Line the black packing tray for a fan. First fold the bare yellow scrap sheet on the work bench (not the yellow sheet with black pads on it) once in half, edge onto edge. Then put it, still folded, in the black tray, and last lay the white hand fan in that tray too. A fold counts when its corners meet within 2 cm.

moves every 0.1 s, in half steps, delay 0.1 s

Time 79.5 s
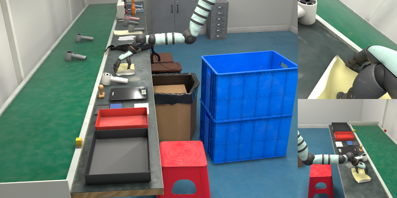C525 R454699789494600492401493487062t515525624i525600626m505605625r484601621l464585610e566649805

Rr500501500l499503499
Ri500502499r500501500l499505499
R504500499i500503499r500501500
R504486499i500501500r500501500l499504498
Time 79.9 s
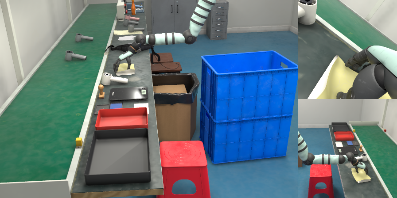C525 R454699789494600492401493487062t515525624i525600626m505605625r484602622l463589609e566649805

R502472500i500499501r500501500l499502499
R497466503i500501500r500501500
R497470505i500503499l500502499
R497484503l500502499
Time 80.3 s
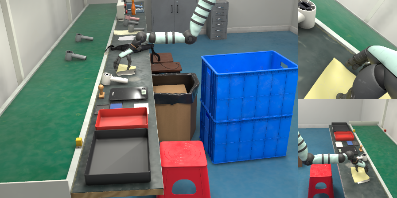C525 R455694789494599492401493487065t515523625i526601626m505605625r484603622l463589609e566649805

hold
R500500500l500502499
hold
R501498506t500499500i500498500m500498500r500497500l500499500
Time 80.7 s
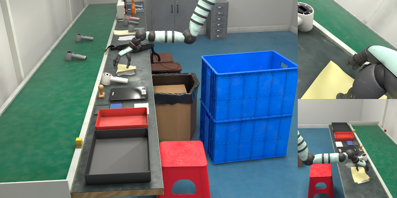C525 R454692790494599492401493487066t515523625i526603625m505605625r484603622l464587610e566649805

R496490524502500499500t500501500i500495500m500494500r501494500l501496500
R493484539i499493500m500491500r501491500l501494499
R489482547502500499500i499494499m500490500r501490500l501494499
R491484547503500497500m500490500r501490500l501496498
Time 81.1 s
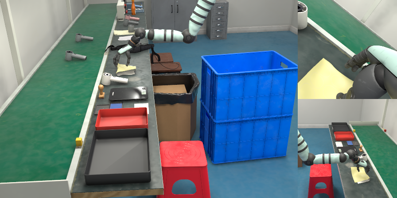C525 R453689796494600494401493487057t515524625i525594627m505597625r485595622l465579611e564649807

R491484545503500497500i500495499m500490500r501490500l501495499
R493486537502500499500i499493500m500490500r501490500l501497500
R497492520i499491500m500489500r501489500l501495500
R499498506i499490500m500489500r501489500
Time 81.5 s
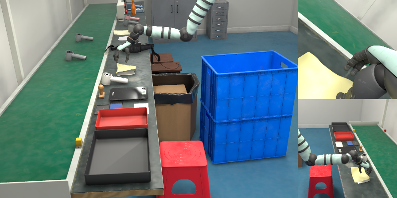C525 R452686805496600495401495486046t515524625i524587626m505584625r486582622l466574610e561647811

Ri499490500m500489500r501490500
Ri499490500m500495500r500495500
Ri499495500m500495500r500497500
Ri499494500r500498500
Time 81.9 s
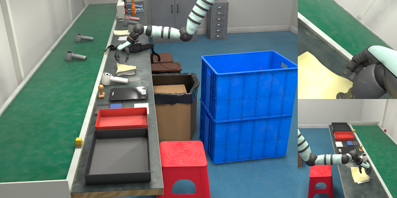C525 R452686805496600495401495486034t515524625i523574626m505573625r487571622l467571609e560646812

R501504502500502498500t500504499i500497499m500498499
R509518512499506494500t500500499i500497500m500499500
R516530520498510491500t500499500i500499500
R517534523498510491500
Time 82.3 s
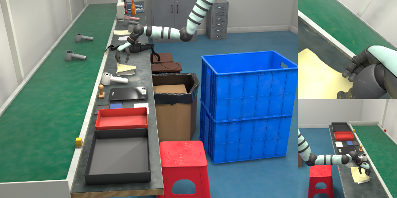C525 R453689807499600495401498490029t515526624i523570626m505570625r487569622l467571609e561647812

R512532517499508494500
R504530509501504496500
R500530502500502498500
R496526499500500500500
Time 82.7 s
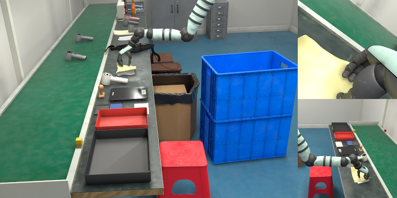C525 R455696810503600494400503494030t515524624i522569626m505570625r487569622l467571609e562647812

R492522498500498500500
R480510499500496500500
R471504499500492500500
R466504498500492500500i500503500m500503501
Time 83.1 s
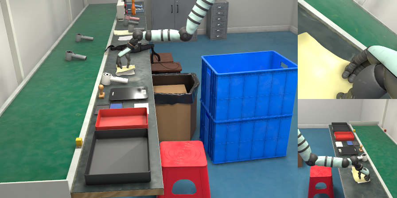C525 R452699810503600494400502492027t515524624i522567625m505567624r487569622l467571609e560646812

R466504498500492500500
R466502496500492500500i500505501m500505502r500501500
R466502498500492500500m500506502
R466504496500492500500t500502500i500504501m500506502
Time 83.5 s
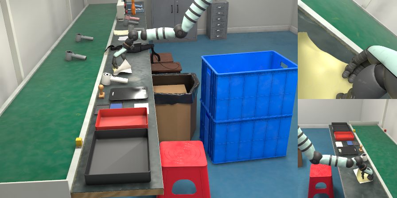C525 R445699809503600495401503486029t515523625i522568625m505566624r487569621l467571609e552641813

R470504497500492500500m500507502
R482504498i500505501m500507503
Rm500508503r500501501
Ri500505501
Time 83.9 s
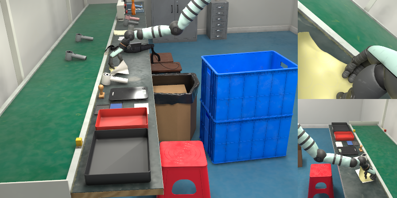C525 R440699809503600495402503482028t515525625i522568625m505567624r487569621l467571609e545636815

Rt500499500m500508503
Ri500505501
Rm500509503r500500499
hold
